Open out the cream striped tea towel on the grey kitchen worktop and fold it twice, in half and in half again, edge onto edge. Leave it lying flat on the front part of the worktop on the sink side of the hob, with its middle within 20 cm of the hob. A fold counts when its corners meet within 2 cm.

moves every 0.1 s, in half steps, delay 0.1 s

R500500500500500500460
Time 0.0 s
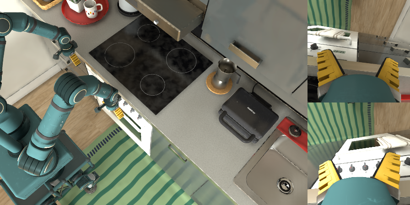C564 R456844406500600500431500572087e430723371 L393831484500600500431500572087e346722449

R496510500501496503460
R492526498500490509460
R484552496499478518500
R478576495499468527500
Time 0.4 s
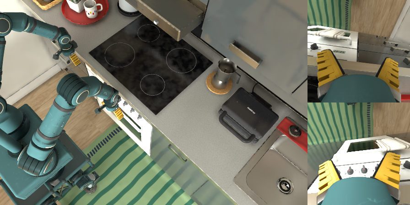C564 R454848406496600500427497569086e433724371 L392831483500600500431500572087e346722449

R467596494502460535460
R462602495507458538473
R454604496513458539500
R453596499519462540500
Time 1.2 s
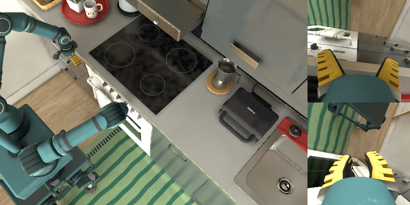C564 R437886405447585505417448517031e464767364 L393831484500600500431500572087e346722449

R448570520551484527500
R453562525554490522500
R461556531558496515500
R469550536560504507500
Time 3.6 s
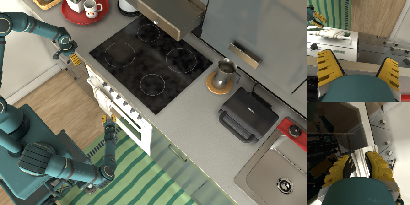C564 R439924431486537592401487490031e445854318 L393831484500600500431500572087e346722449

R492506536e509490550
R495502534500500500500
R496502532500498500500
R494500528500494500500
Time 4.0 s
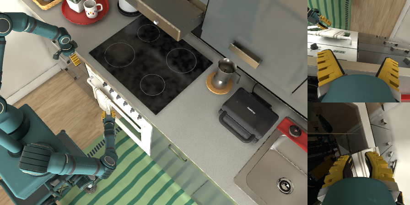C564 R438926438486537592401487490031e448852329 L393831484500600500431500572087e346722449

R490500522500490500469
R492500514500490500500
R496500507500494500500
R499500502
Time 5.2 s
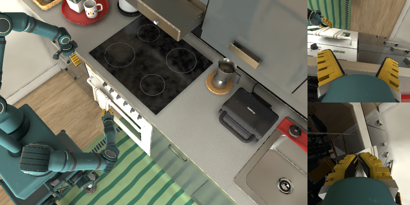C564 R435925441479538590403484484001e449849336 L393831484500600500431500572087e346722449

R477466472493504530500
R475460466491506534500
R471460466490506535500e529470468
R473462465490506535500e529470472
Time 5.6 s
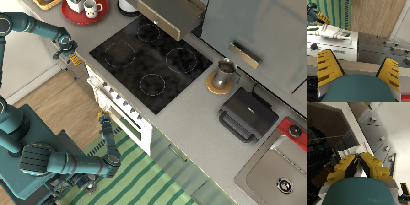C564 R430918435475538589407463490001e454845329 L393831484500600500431500572087e346722449

R475462466490506535500e526470473
R478468473493504530500e517478477
R483474482495502522500e512482486
R491488491e507488495
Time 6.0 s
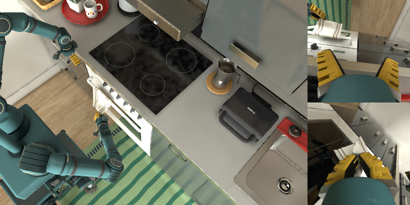C564 R425910429469538587418443496001e458840322 L393831483500600500431500572087e346722449

R497496496498500504500
hold
hold
hold
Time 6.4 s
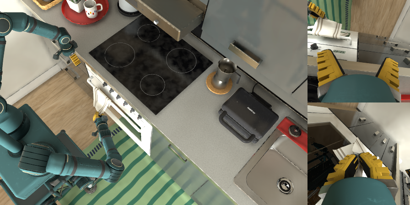C564 R424909428468538587420440497001e459839321 L393831484500600500431500572087e346722449

hold
hold
hold
hold
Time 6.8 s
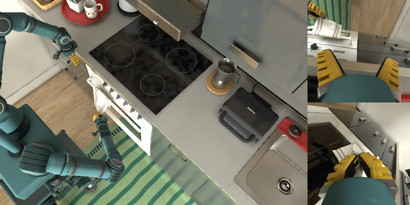C564 R424909428468538587420441497001e459839322 L393831484500600500431500572087e346722449

hold
hold
hold
hold
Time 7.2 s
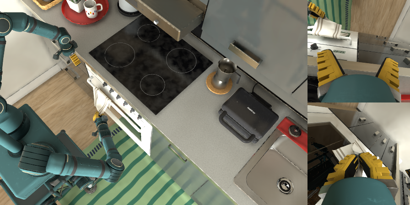C564 R424909428468538587420441497001e459839322 L393831484500600500431500572087e346722449

hold
hold
hold
hold
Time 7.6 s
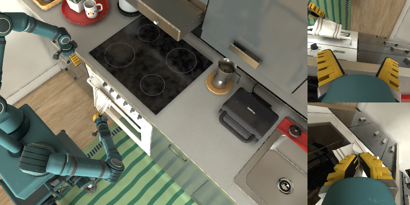C564 R424909428468538587420441497001e459839322 L393831484500600500431500572087e346722449

hold
hold
hold
hold
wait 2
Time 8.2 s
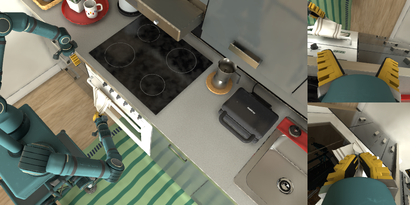C564 R424909428468538587420441497001e459839322 L393831484500600500431500572087e346722449

R500496500500502504500 L496500498500494500460
R500488500498502508500 L494500494499486497460
R501478498495502513500 L490500490497474496460
R503468499493502517500 L485500485497464494500
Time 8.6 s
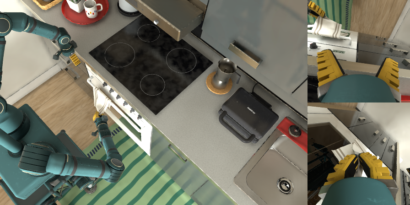C564 R424909428468537587421438498001e460838322 L392832483501600500428500569087e346721448

R503460499492504523500 L481500481495454493500
R501454498490506527500 L477500479495448493460
R502452496489506528500 L476498478495446493482
R502450496489506528500 L477500476495444493500
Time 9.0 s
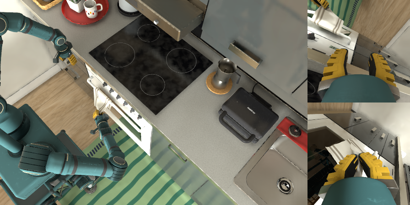C564 R425901427465538586431427504001e464831322 L388832480506600498410506544049e343718446

R502452496489504528500 L478500477496446491500
R503450499489504528500 L476500478494444490500
R503448499489506528500e527432521 L477500476491446491500
R503442499487506532500e525430518 L478502474490448490500
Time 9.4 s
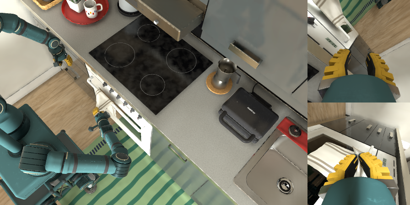C564 R426891427461537584448416513001e470820324 L383831475513599498401513506038e339715443

R505430498486506535500e524420519 L481506472485450485500
R507418499484508539500e523404521 L483510468481452481500
R508406502483510541500e519392524 L485514465477458476500
R510400503482510542500 L489514462474462472500
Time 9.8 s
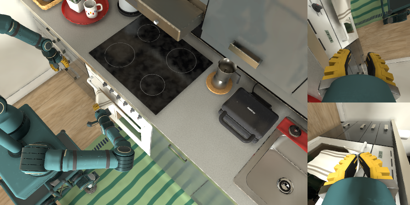C564 R427876426456536583470408524001e474804328 L380833469524597495408521468038e333714443

R510398503482508542500 L490514463472464471500
R508406502483508541500 L492512468474468472500
R508412502484508539500 L494512469475470475500
R510414503485508537500 L492512468477472476500
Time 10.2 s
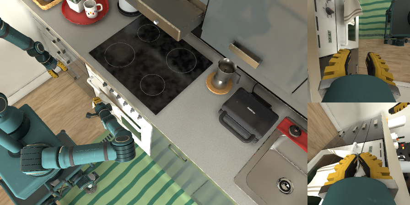C564 R428856427452533581499407537001e476781332 L378835462544589487424529442038e318719450

R508414502486506535500 L492512468478472474500
R508414502485506537500 L495512468478472474500
R509406500484508539500 L498512465476470473500
R509400500483508541500 L508510459475472471500
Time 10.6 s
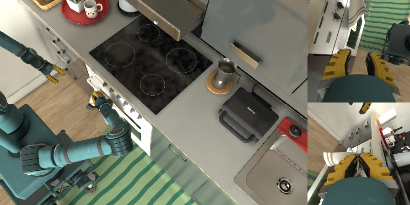C564 R430838427448529580525415547001e473762333 L376838455561578484443529423038e298731456

R510392499483506543500 L521508452474474468500
R509390496483504543500 L536504446475480466500
R511388492483502543500 L549502442477484467500
R509388491485502544500 L556500437480486466500
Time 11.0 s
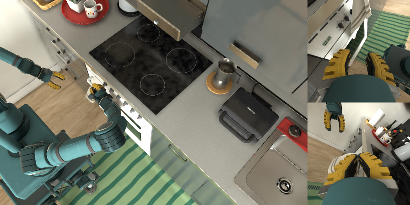C564 R432817427444524579550433555001e465743331 L380840445579560484464523410038e274761460

R509386491485502544500 L560500435480486466500e473710483
R509386491486502543500 L560498435478488465500
R512388491486502543500 L562498436480488466500
R510388490486502543500 L559500436480488466500
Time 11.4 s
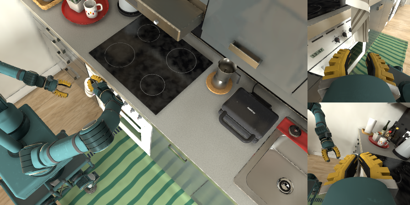C564 R434794425439515578567457561001e456727326 L392840433592537485477517404038e267803457

R509386491486502543500 L560498435478488465500
R509394491485500540500 L557498440479490468500
R508408493488500535500 L551498448483490473500
R507428495492502528500 L538500459488492480500
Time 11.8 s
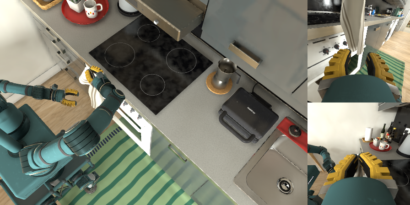C564 R436771423437506578576485563001e445717321 L405839420599512489488506401038e274842440

R504450497494502520500 L524500472491494486500
R503474499496500512500 L513500484495498493500
R502490501
hold
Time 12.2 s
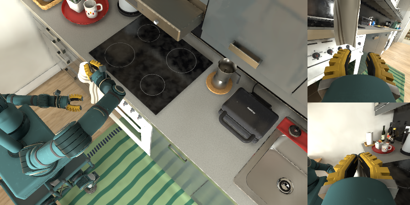C564 R437759422437501578578500563001e440713318 L410839414600500493493500400038e280855427

L500500500
hold
hold
hold
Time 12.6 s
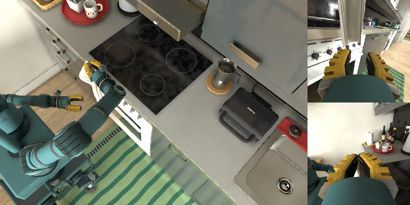C564 R437759422437500578578500563001e440713318 L411839414600500493493500400038e280856427

hold
hold
hold
hold
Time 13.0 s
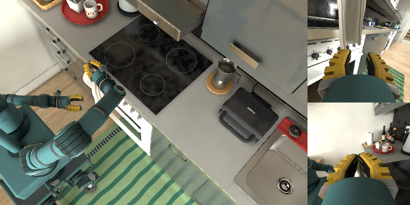C564 R437759422437500578578500563001e440713318 L411839414600500493493500400038e280856427

hold
hold
hold
hold
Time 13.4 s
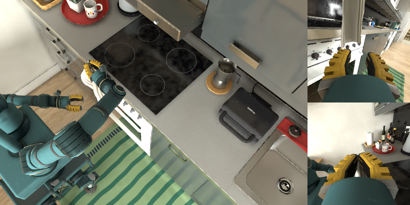C564 R437759422437500578578500563000e440713318 L411839414600500493493500400038e280855427

hold
hold
hold
hold
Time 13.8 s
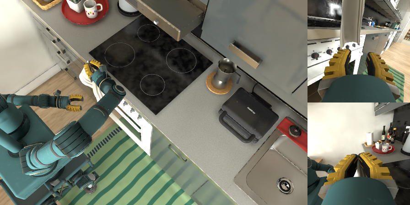C564 R437759422437500578578500563001e440713318 L411839414600500493493500400038e280855427

hold
hold
hold
hold
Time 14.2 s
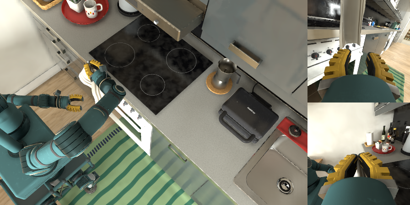C564 R437759422437500578578500563000e440713318 L411839414600500493493500400038e280855427

hold
hold
hold
hold
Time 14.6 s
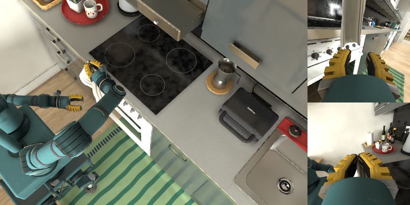C564 R437759422437500578578500563000e440713318 L411839414600500493493500400038e280855427

hold
hold
hold
hold
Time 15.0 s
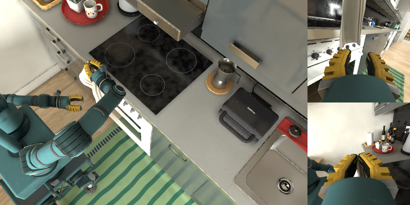C564 R437759422437500578578500563000e440713318 L411839414600500493493500400038e280855427

hold
hold
hold
hold
